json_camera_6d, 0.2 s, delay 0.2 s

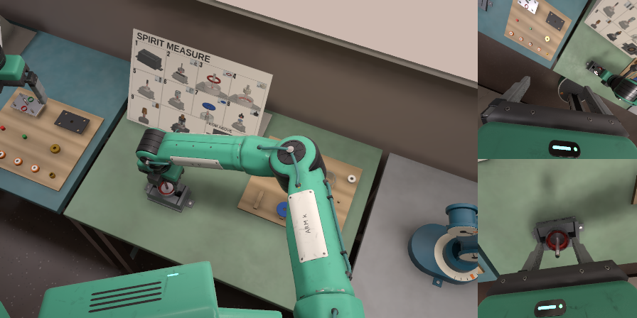R -203 65 1348, 0 45 89, 92 34 -17, 60. L -489 -137 1068, 1 44 90, 100 5 -3, 110. Base. Camera 1326, 0 -45 -89
{"right": {"position": [-0.203, 0.065, 1.348], "rotation": [0.382, -0.824, 0.419, 0.924, 0.343, -0.169], "gripper": 0.060}, "left": {"position": [-0.489, -0.137, 1.068], "rotation": [0.056, -0.894, 0.444, 0.998, 0.047, -0.032], "gripper": 0.110}, "base": [0.000, 0.000, 0.000]}

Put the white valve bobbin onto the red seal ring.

{"right": {"position": [-0.158, 0.037, 1.299], "rotation": [0.382, -0.823, 0.420, 0.924, 0.342, -0.169], "gripper": 0.060}, "left": {"position": [-0.489, -0.137, 1.068], "rotation": [0.056, -0.894, 0.444, 0.998, 0.047, -0.031], "gripper": 0.110}, "base": [0.000, 0.000, 0.000]}
